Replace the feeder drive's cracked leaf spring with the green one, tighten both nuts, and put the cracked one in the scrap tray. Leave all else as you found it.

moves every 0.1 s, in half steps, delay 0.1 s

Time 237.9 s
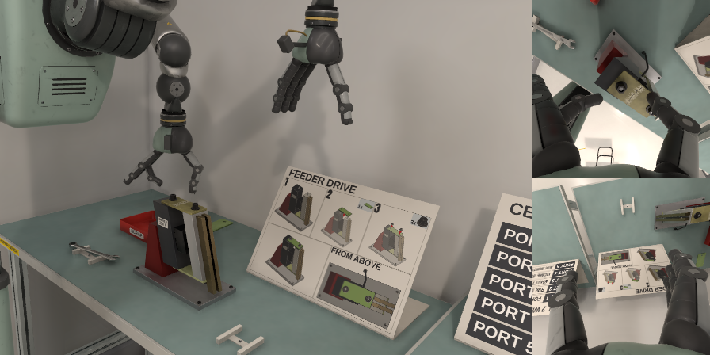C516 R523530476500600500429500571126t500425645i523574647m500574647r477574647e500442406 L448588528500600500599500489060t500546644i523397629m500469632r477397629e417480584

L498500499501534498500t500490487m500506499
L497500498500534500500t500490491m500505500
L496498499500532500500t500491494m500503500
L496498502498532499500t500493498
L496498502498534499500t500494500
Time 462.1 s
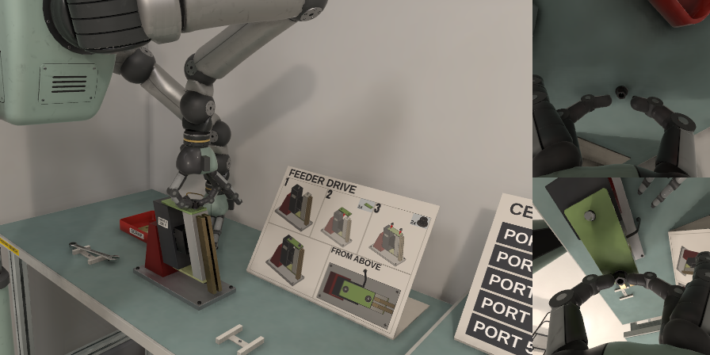C516 R464596515500600500588500547015t500482629i523600632m500514630r477599632e513478485 L470642574500600498517502599024t500522629i523398629m500480631r477398629e413521583

R496500499500592500500t500505497m500492496e505512496
R497500498500600500500t500506497m500491496r500495504
R497500498500600500500i500495503r500495504
R496500499500602500500t500507497i500493504m500489495r500495503
R496500499500602500500t500507496i500493504
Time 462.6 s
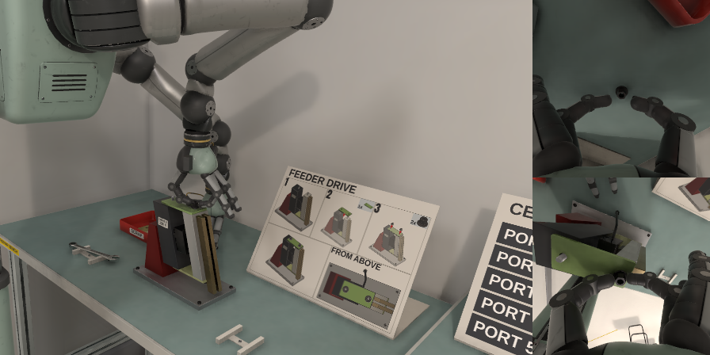C516 R464596515500600500593500463014t500482629i523593636m500514630r477592637e515482483 L470642574500600498517502599024t500522629i523398629m500480631r477398629e414521583

R496500499500602500500t500508496i500495503m500488494r500497502e504514495
R494500498500604500500i500496503m500487493r500495503
R494500498500604500500t500508495i500496503m500486492r500494504
R496500499500602500500i500495503
R496500499500600500500i500493503m500486493r500496502e501514498
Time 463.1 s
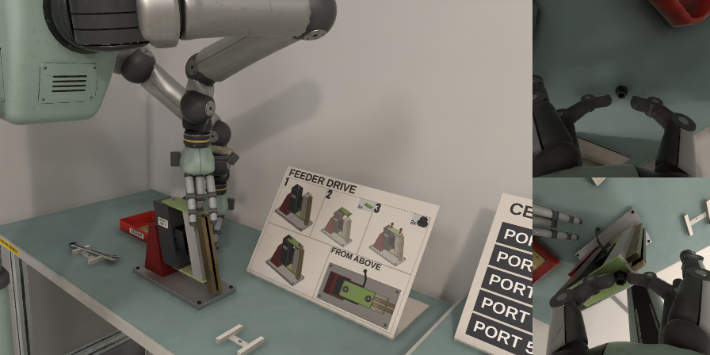C516 R464596515500600500523500403014t500482629i523585641m500515630r477585642e516486481 L470642574500600498517502599024t500522629i523398629m500480631r477398629e413521583

R496500499500602500500
R494502501500600500500i500495502r500498501
R494502501500602500500r500497501
R494502501500604500500m500487493e501514498
R496502502500600500500 Le501504498
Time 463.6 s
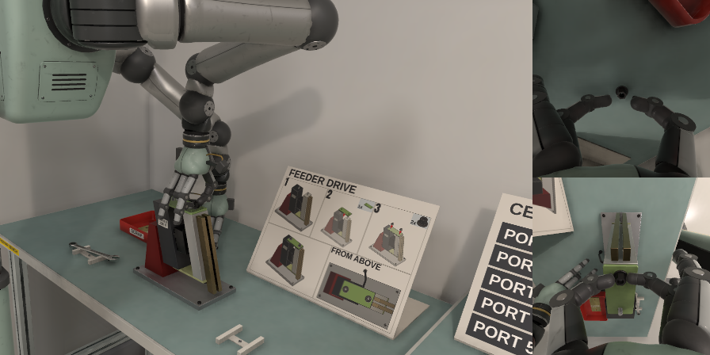C516 R463596515500600500433500426014t500482629i523578644m500514630r477581644e517491479 L470642574500600498517502599024t500522629i523398629m500480631r477398629e414521582

R496502502500584500500r500498501
R498500503500564500500
R498500503500536500500t500510495m500485492
hold
Rr500499500
